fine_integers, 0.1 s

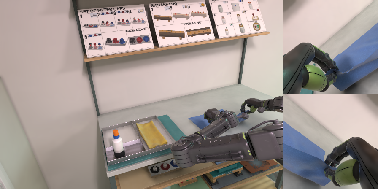R 483 -132 91, 44 2 -90, 90 5 44, 0, tips 16 41 123, 23 56 125, 6 55 125, -10 43 56, -22 42 51. L 484 110 89, 43 -8 -90, -88 16 -44, 0, tips 15 -43 122, 24 -53 125, 6 -53 124, -10 -43 56, -22 -41 51. Base. Camera -248 731 699, 88 -26 -41, -32 -94 -9
48303,-13205,9076,19137,20272,4646,0,1560,4124,12310,2298,5643,12526,609,5488,12452,-1015,4272,5578,-2176,4152,5077,48398,10974,8948,-17943,21576,-5026,0,1548,-4289,12248,2431,-5337,12485,569,-5295,12409,-1013,-4258,5614,-2159,-4148,5118,0,0,0

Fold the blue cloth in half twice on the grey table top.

50246,-12980,10424,19492,20639,4110,0,1677,5431,11800,2160,4817,12218,597,4910,12140,-1028,4297,5541,-2102,4066,5153,50351,10994,10092,-18235,21929,-4450,0,1658,-5478,11756,2228,-4601,12194,591,-4769,12167,-1014,-4256,5598,-2121,-4145,5121,-6,-3,-2
